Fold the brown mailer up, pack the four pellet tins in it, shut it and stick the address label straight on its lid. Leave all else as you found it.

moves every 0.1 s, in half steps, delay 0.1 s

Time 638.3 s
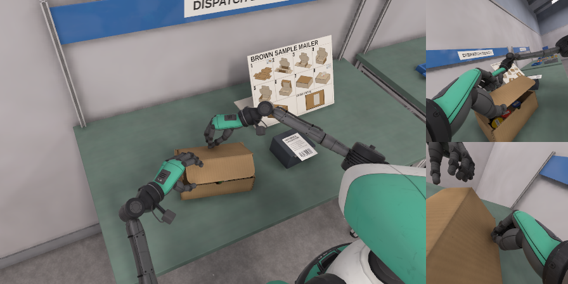C548 R513709435466593484406466506000t514545623i521552626m504549624r488551622l472553609e623681400 L501694390559564549482569430048t515484624i521421625m504420625r488420622l472418609e495709279

L524504488509476504500t500499500m500502500r500502500l500502500
L528508490510476506500t500498500m500500501
L532512491510476506500t500494499i500504500m500502500r500502500l500502500
L533514494509476506500t499500500i500501500m499500500
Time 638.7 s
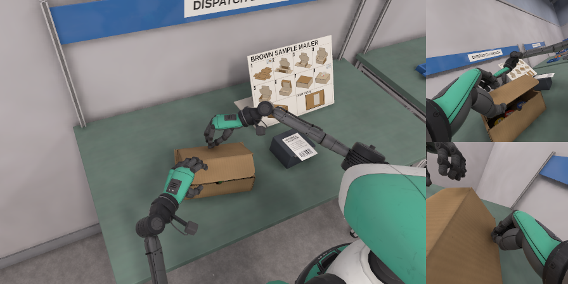C548 R513709435466593484406466506000t514545623i521552626m504549624r488551622l472553609e623681400 L506696389547562563492574433044t515481624i521423625m504421626r488422622l472420609e503714269

L532514496509476506500t500496500i500503500m500502500r500502500l500502500
L532516496509474506500t500502500i501500500m500503500
L533516494509474506500i500501500r500502500l500502500
L535514494509476506500t500501500m500503500
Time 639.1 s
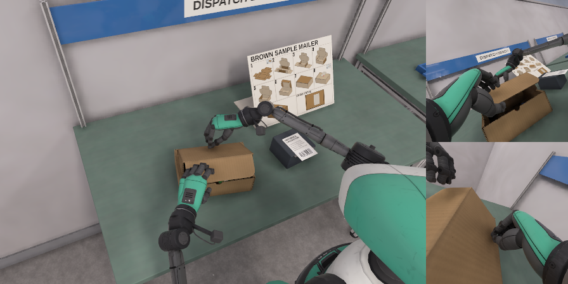C548 R513709435466593484406466506000t514545623i521552626m504549624r488551622l472553609e623681400 L512699388532560574501578437041t515480624i521425625m504424625r488424622l472422609e512718261

L535514494509476506500
L532516500509480506500
L533518504507484503500
L533518509506486502500
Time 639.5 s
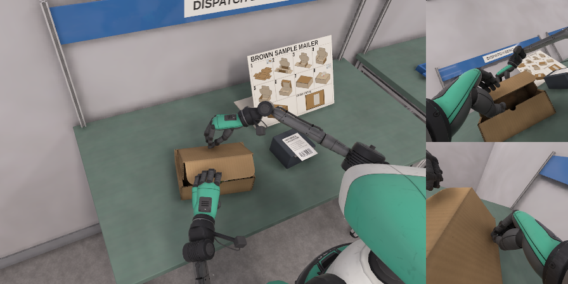C548 R513709434466593484406466506000t514545623i521552626m504549624r488551622l472553609e623681400 L518702388518556581507581442040t515480624i521426625m504426625r488425622l472423609e525720257

L532518511506486502500e556508499
L534518512505484504500e548504500
L532518511505486504500
L521510506
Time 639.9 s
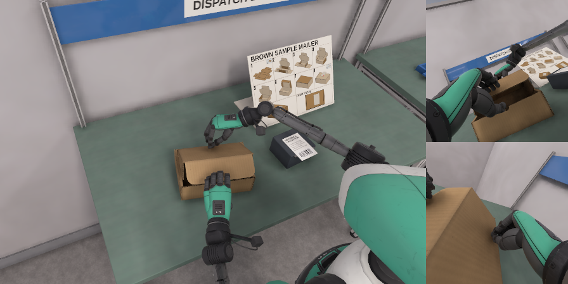C548 R513709434466593484406466506000t514545623i521552626m504549624r488551622l472553609e623681400 L525706390508553584511584446040t515480624i521426625m504426625r488425622l472423609e536722257

hold
L500500500
hold
hold
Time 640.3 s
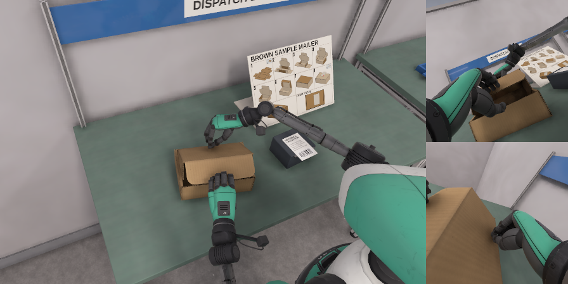C548 R513709434466593484406466506000t514545623i521552626m504549624r488551622l472553609e623681400 L526706391508553585511584447040t515480624i521426625m504426625r488425622l472423609e537722257

R500504500 L500504500
R500506500 L497510501500498500500
L497512503
L499512504
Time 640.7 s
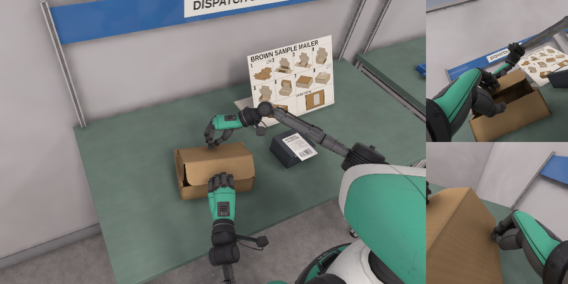C548 R513710435466593484406466506000t514546623i521552626m504549624r488551622l472553609e623681400 L525708391507552585512584447040t515480624i521426625m504426625r488425622l472423609e537722257

L500510504
L500510504
L498510506m500499500
L498510506
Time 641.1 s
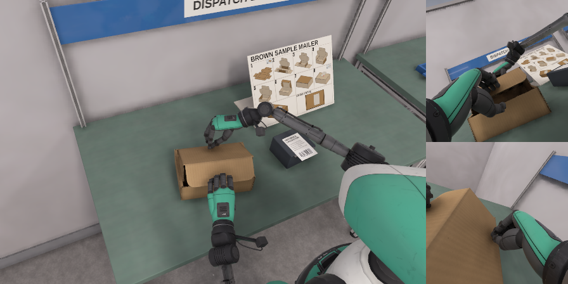C548 R513710434466593484406466506000t514546623i521552626m504549624r488551622l472553609e623682400 L525710392507552585512584447040t515480624i521426625m504426625r488425622l472423609e535722257

L498510506
L498508506
L500508506
R500500500 L499508508m500501500r499500500
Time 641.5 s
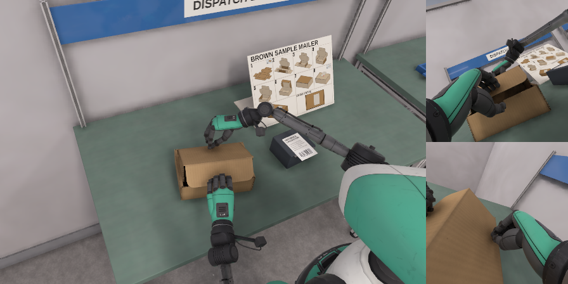C548 R513710434466593484406466506000t514546623i521552626m504549624r488551622l472553609e623682400 L525711393507552585512584447040t515480624i521426625m504425625r488425622l472423609e534722257

L498508510
L498508510
L498508510
L498508510r500499500
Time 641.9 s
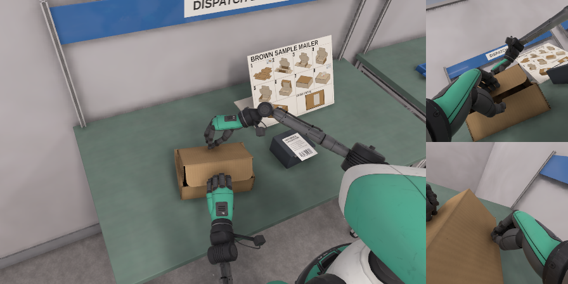C548 R513710434466593484406466506000t514546623i521552626m504549624r488551622l472553609e623682400 L524713394507553585512584447040t515480624i521426625m504426625r487426622l472423609e532722259

hold
L499502504
Lr500498500
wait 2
L499500504m500499500
L498502506
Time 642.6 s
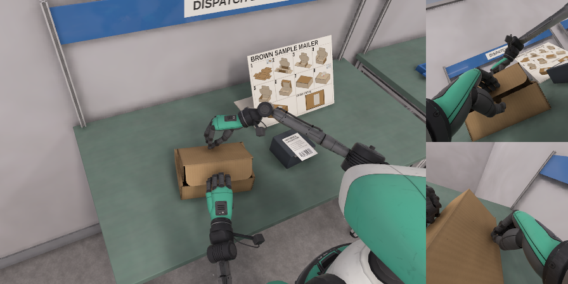C548 R513710434466593484406466506000t514546623i521552626m504549624r488551622l472553609e623682400 L524714395507552585512584447040t515480624i521426625m504426625r487425621l472423609e532722260

L500502506r500499501
L499502508
L499500508
L499500508
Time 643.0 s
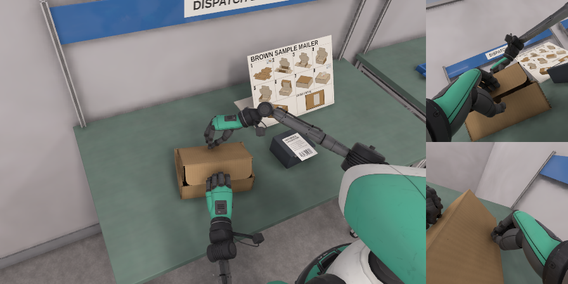C548 R513710434466593484406466506000t514546622i521552626m504549624r488551622l472553609e623682400 L524714396507552585512584447040t515480624i521426625m504425625r487426621l472423609e531722261

L499500508
L499502508
L499502508r500497501
L499502508
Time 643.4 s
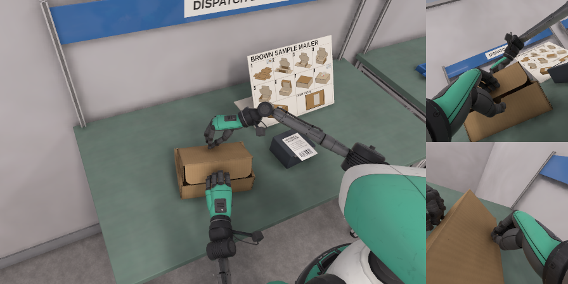C548 R513710434466593484406466506000t514546622i521552626m504549624r488551622l472553609e623682400 L524714398507552585512584447040t515480624i521426625m504425625r488426621l472423609e531722262

L499502508r500496501
L497502507
hold
hold
